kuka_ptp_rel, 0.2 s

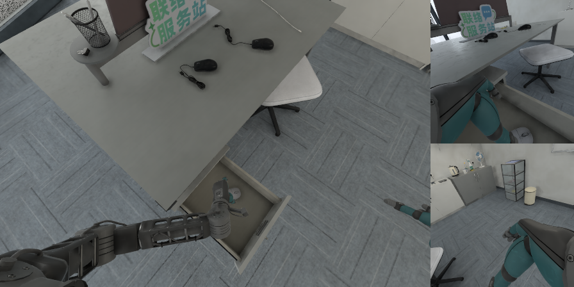R joints -26 33 33 142 22 -89 101, 397 -458 1004, 60 26 -76, 14 -96 -22, 96, tips 15 -12 123, 21 106 124, 4 106 125, -13 107 122. L joints 2 17 -64 102 -32 -76 113, 358 -8 707, 22 -31 -92, -82 -57 -1, 57, tips 15 2 125, 15 -96 125, 6 -44 74, -10 -41 66. Torso joints 371. Base. Head 16 67. Camera 216 17 1511, 38 11 -92, 28 -96 0

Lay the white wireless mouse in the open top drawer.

END
